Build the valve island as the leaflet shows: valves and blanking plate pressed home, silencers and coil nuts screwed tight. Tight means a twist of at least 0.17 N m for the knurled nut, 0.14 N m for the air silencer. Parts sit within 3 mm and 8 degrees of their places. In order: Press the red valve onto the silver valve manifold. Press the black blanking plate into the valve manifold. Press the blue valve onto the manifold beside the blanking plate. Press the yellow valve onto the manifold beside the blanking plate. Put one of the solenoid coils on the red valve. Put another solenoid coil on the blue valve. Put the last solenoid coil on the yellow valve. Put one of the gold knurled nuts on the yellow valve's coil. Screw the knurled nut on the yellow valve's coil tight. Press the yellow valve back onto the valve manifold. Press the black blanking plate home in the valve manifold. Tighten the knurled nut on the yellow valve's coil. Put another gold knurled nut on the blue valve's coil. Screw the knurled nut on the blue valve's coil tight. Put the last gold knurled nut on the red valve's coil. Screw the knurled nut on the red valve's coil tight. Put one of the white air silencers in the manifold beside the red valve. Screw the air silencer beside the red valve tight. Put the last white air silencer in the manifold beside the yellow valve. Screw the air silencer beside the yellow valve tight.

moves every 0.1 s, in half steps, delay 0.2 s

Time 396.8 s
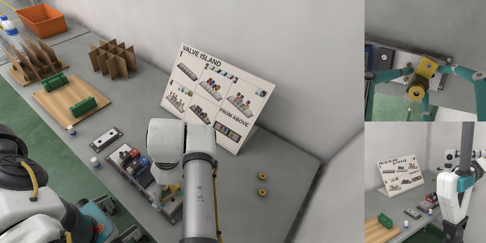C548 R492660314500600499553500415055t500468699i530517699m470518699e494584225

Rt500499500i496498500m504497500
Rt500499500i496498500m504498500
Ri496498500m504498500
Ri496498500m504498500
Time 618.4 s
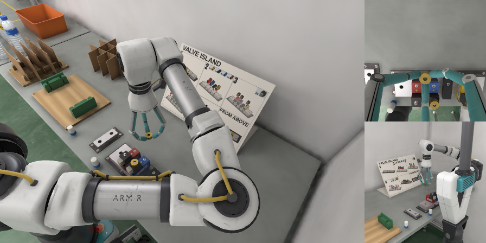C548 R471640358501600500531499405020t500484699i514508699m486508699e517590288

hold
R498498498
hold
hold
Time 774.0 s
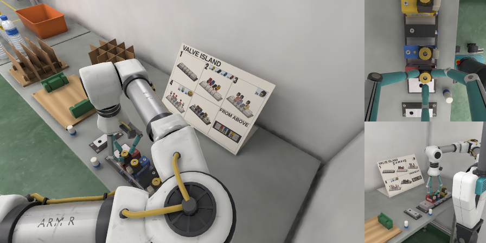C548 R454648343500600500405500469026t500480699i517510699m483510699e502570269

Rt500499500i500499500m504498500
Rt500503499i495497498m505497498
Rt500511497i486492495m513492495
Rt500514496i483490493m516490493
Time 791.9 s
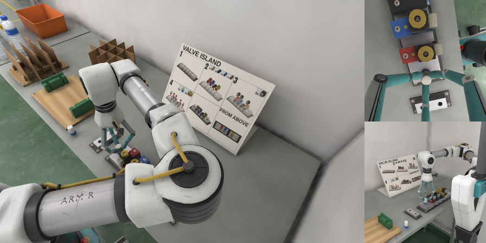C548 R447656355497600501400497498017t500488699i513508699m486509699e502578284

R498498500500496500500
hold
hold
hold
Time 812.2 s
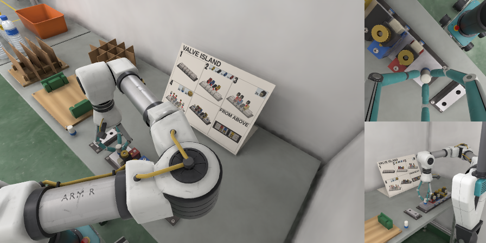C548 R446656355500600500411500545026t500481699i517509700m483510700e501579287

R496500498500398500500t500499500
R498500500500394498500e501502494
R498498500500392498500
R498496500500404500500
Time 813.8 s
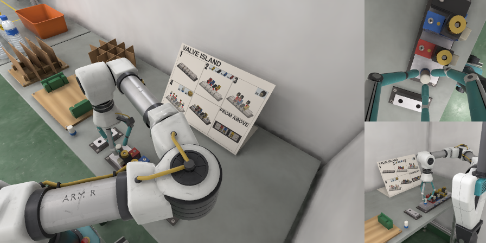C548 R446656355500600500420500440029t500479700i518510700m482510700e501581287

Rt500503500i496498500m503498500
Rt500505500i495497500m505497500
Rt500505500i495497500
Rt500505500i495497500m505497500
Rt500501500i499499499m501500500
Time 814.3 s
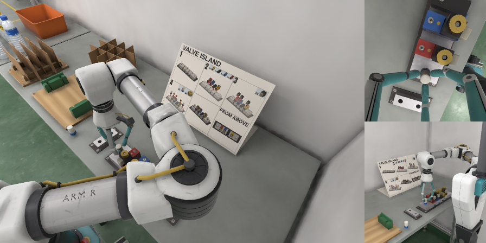C548 R446656355500600500420500440021t500483700i514508700m486508700e501581287

Rt500504498i493496497m506497497
Rt500508497i488493495m511494495
Rt500511496i484491494m515491494
R498498500500506500500m514492495
R498498500500540500500
R498498500500580500500e501496494
R496498500500610500500
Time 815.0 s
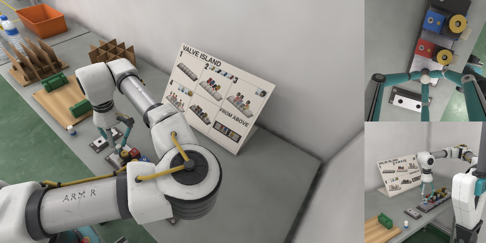C548 R446656355500600500419499442017t500485699i513507700m487507699e501581287

R496496500500620498500
R496496500500620498500
R496498500500614500500i484494494m512490495
R498498500500580500500e501496492
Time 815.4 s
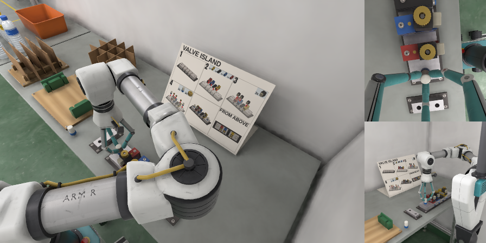C548 R446656355500600500400500503017t500485699i514506700m488508699e501580287

hold
R498496500500512500500
hold
hold
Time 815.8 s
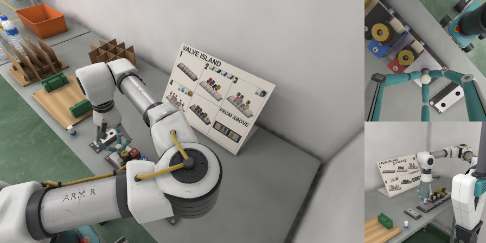C548 R446657355500600500411500545017t500485699i513507700m488508699e501579287

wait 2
Rt500505499i492497498m506495498
Rt500501500i499500500m500500501
Rt500499500i501500500m499500500
Rt500498500i501501500m499501500
R496498500i501501499m498501499
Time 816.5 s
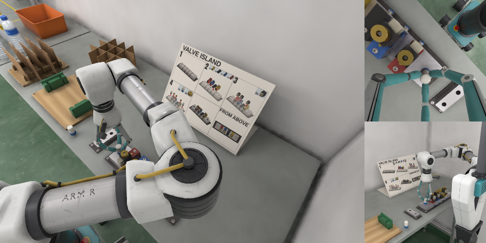C548 R446656355499600500411500545021t500483699i515508700m486509700e501579287

Rt500497499i502501499m498501499
Rt500498500i502501500m498501500
Ri503502500m498501500
R496498500500480500500t500499500m498501500
R496498500500444500500t500499500i501501500
R498498500500414500500
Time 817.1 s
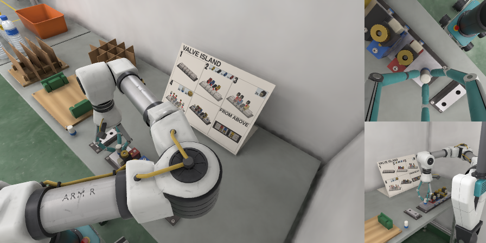C548 R446656355499600500410500543027t500481699i518510699m483510699e501579287

R498498500500398498500
R498498498500394498500e501502492
R496498498500392500500
R496498498500404500500
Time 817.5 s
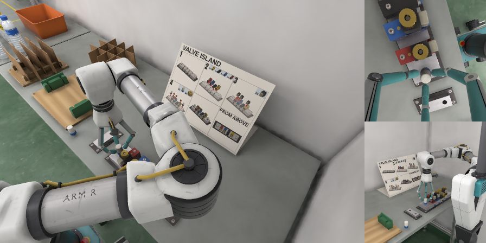C548 R446656355500600500401500487028t500480699i519510700m482511699e501580287

R498500500500428500500
R498500500502454500500
hold
hold
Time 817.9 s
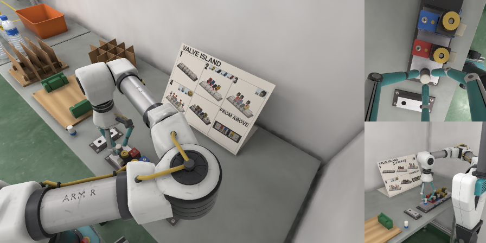C548 R446656355500600500418500443028t500480699i519510700m482511699e501581287

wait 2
Rt500504501i495498500m503498501
hold
Rt500504500i495498500m504497500
Rt500506500i495497500m505497500
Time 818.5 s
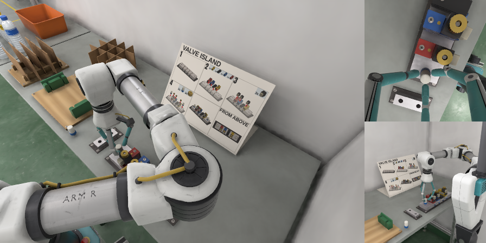C548 R446656355500600500420500440024t500482700i516509700m484510700e502581286

Ri499500500m505497500
Rt500502499i497498499m503498499
Rt500506497i491494496m508495496
Rt500508496i488493495m510494495
R498498500500522500500
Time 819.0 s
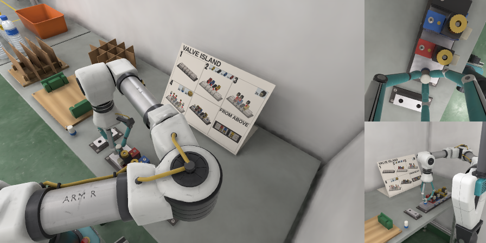C548 R446656355500600500420500440018t500485700i514508700m487508700e502581286

R498496500500562500500i490494496e500494496
R498496500500596500500
R496496500500614500500t500507498
R496496498500620500500
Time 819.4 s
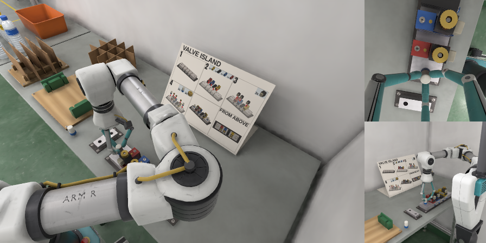C548 R446657355499600500406500466017t500485699i514507699m488508699e502580287

R496496498498622500500e500494498
R496496500498600500500
R496496500500560500500
Ri489496497m509494497
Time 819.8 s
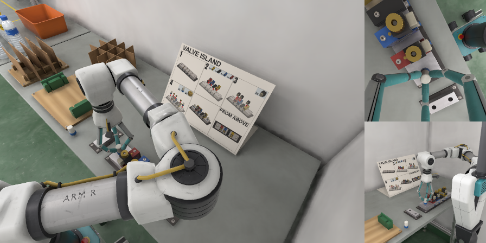C548 R446657355500600500407500536017t500485699i514507699m488508699e501580287

hold
hold
Rt500506498i492497497m507495497
Rt500502499i497499499m502498499
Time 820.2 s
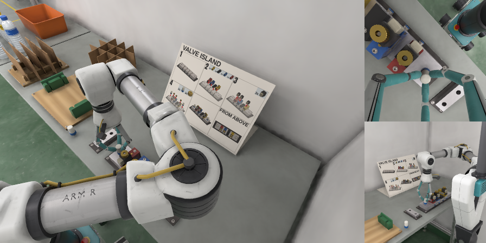C548 R446656355500600501411499545019t500484699i514508700m487508700e502579287

Rt500499500i501500500m500501500
Rt500499500i501501500m499501500
Rt500499500i502501500m498501500
Rt500498500i502502500m498501500
Rt500497500i503502500m497502500
hold
Rm498501500
hold
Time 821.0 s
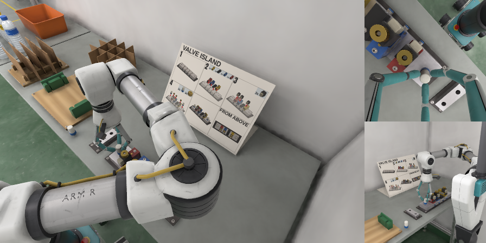C548 R446656355500600501411499545026t500480699i517510700m484510700e501579287

R498498500498494500500
R498498500500462500500
R498500500500428500500
R498498500500404498500
R496498498500396498500t500499500e500502496
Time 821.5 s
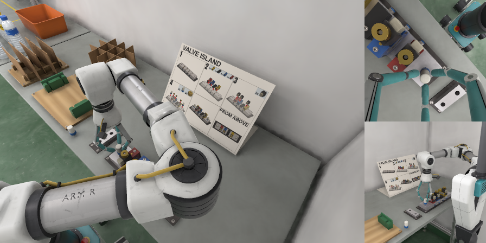C548 R446656355499600500406499534028t500480699i518510700m482510700e502580287

R496498500500392498500
R496498500500396500500
R498500500500416500500
R498498500500440500500
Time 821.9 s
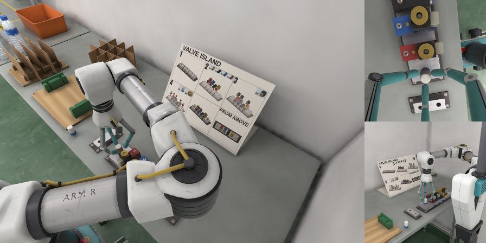C548 R446656355500600500404500471029t500479699i518510700m482510700e501580287

R498498498500466500500
R496496498
hold
hold
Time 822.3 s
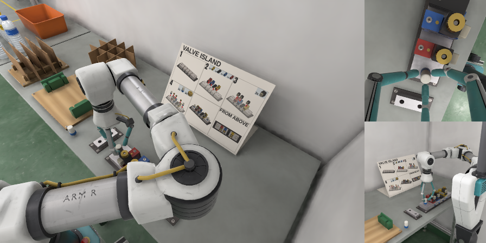C548 R446656355500600500420500440029t500479699i518510700m482510700e501581287

Rt500503500i497499500m503498500
Rt500505500i495497500m505497500
Rt500505500
Rt500505500i495497500m505497500
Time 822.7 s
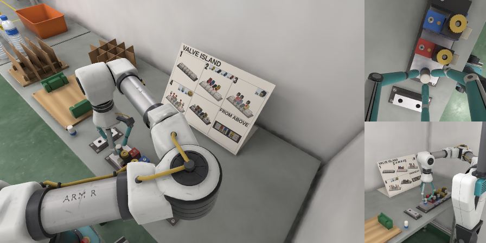C548 R446656355500600500420499440023t500482699i515509700m485509700e501581287

Rt500501500i499500500m505497500
Rt500503499i495497498m505497498
Rt500507497i489494495m509494495
Rt500508497i488493495m510494495
R498498500500508500500i489494496
R498498500500542500500e501494494
R498498500500582500500
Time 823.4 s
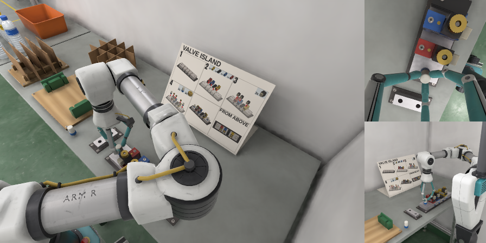C548 R446656355500600500420499440017t500485699i513508699m488507699e501581287

R498498500500608498500
R498498500500618498500
R498498500500620500500
R498498500500614500500e499496492
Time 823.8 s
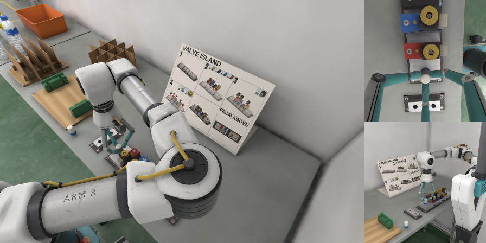C548 R446656355500600500400500493017t500485699i514507699m488508699e502580287

R498498498500580500500
hold
R496498498500512500500
Rt500508498i488494496m510492496
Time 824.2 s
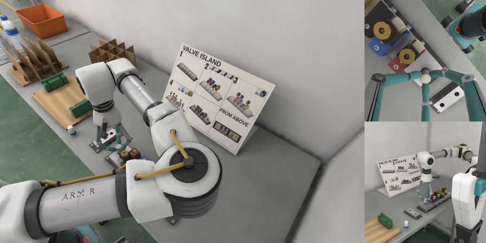C548 R446656355500600500410500544017t500485699i513507699m488508699e501579287

Rt500507498i489495496m509493496
Rt500505498i492496497m506495497
Rt500502499i498499499m502498499
Rt500499500i501500500m500501500
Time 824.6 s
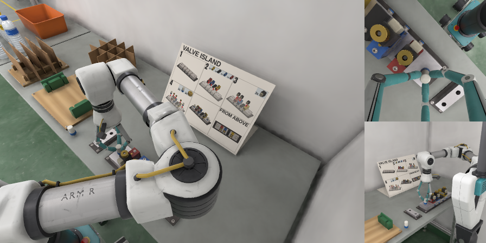C548 R446656355500600500411500545020t500483699i514508700m486508699e501579287

Rt500499500i501501500m499501500
Rt500498500i502501500m499501500
Rt500498500i502501500m499501500
Rt500497500i503501500m498501500
Rt500499500i503501500m498501500
R498498500500494500500t500499500i502501500m497501500
R496498500500464500500
R496498500500428500500
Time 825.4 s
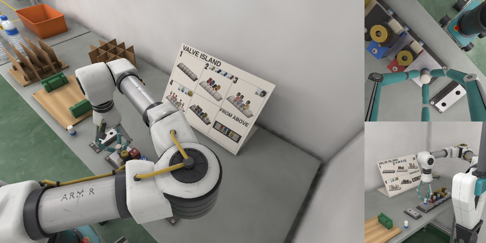C548 R446656355500600500411500545027t500480699i518510700m484510700e501579287

R496498500500404500500t500499501
R498498500500394498500
R498498500500394498500e501500494
R498498500500396500500
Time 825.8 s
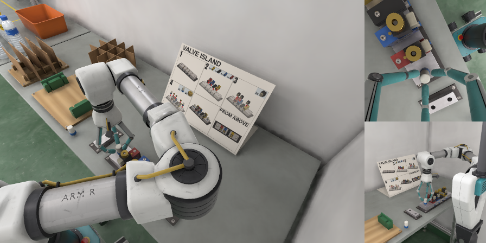C548 R446656355499600500400499504029t500479700i518510700m482511700e501581287

R496498500500416500500
R496500498500440500500
R496500498500468500500
R496498500500486500500
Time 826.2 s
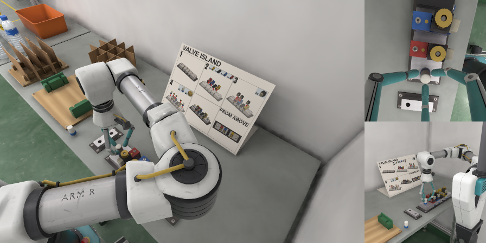C548 R446656355500600500415500448029t500479700i518510700m482511700e501581287

hold
hold
R498498500
Rt500504500i497499500m502498500
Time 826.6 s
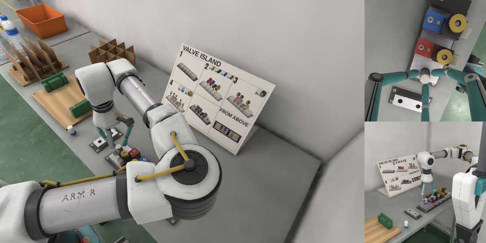C548 R446657355500600500420500440029t500479700i518510700m482511700e501581287

Rt500506500i495498500m504497500
Rt500506500i495498500m504497500
Rt500506500i495497500m505498500
Rt500501499i499499500m505498500
Rt500504499i497498499m503499499
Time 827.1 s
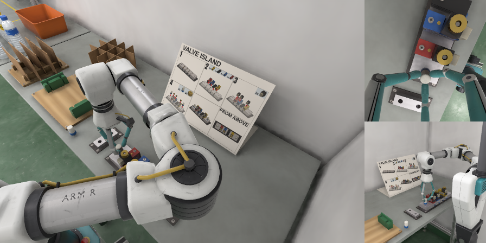C548 R446657355500600500420500440019t500485700i514508700m486508700e501581287

Rt500508497i492495497m507496497
Rt500512496i486492495m512493495
R496498498500506500500t500510497i489494496m510494496
R496498498500540500500t500509497
R496496498500580500500i489493496
R496496500500610500500t500511497i488493495m511493496
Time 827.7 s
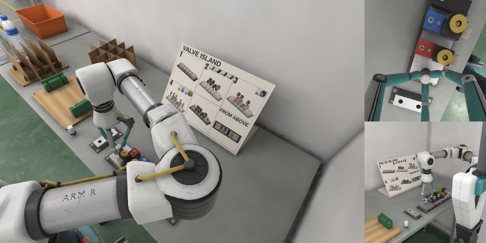C548 R446657355500600500419500442017t500486700i513508700m487507699e501581287

R496498500500620500500t500512496i486493494m512493495e501496494
R496496500500620500500t500513496i485492494m513492495
R496496500500614500500
R496496500500580500500
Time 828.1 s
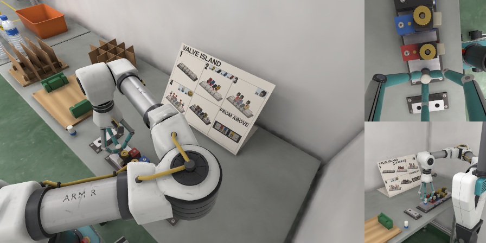C548 R446657355500600500400500503017t500486700i513507699m487507699e501580287

hold
hold
hold
hold
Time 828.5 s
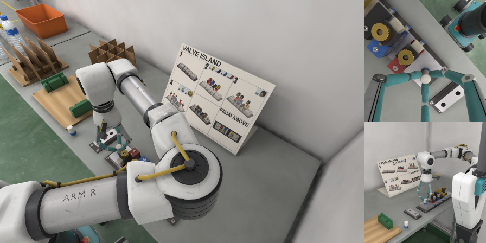C548 R446657355500600500411500545017t500486700i513507699m487507699e501580287

Rt500506498i493496498m506496498
Rt500501500i500500501m500500501
Rt500499500i501500500m499501500
Rt500499500i501501500m499501500
Rt500498499i501501499m498501499
Rt500498499i502502499
Rt500496500i503502500m497502500
Rt500497500m497502500
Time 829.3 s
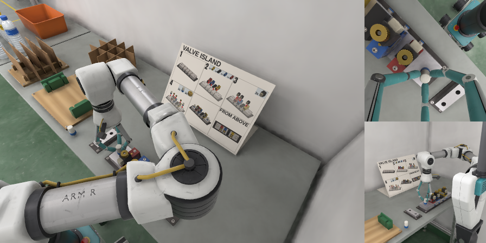C548 R446656355499600500411499545023t500482699i516509699m485508699e501580287

hold
hold
R498498498500482498500
R498498498500446498500
R496498498500414500500
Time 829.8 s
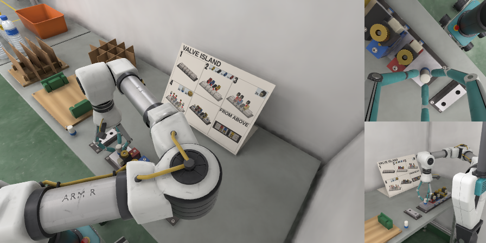C548 R446656355499600500411499545029t500479699i518510700m482510699e501580287

R496498500500398500500e501502492
R498498500500394500500
R498498500500392500500
R498498500500404500500
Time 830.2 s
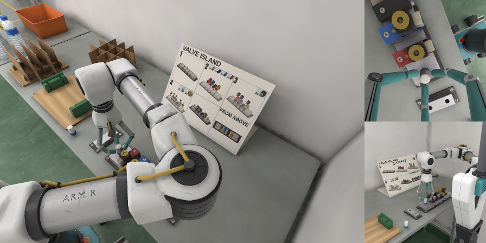C548 R446656355500600500400500496029t500479699i518510700m482510699e501581287

R498498500500426500500
R498498500500454500500
hold
hold
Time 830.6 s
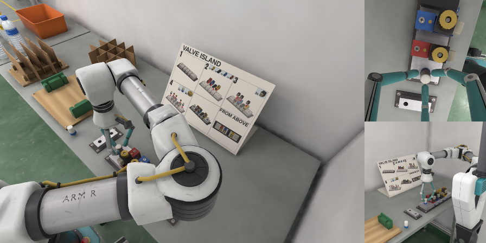C548 R446656355499600500417499444029t500479699i518510700m482510699e501582287

hold
hold
Rt500505500i495497500m504498500
hold
Rt500505500i495497500m504498500
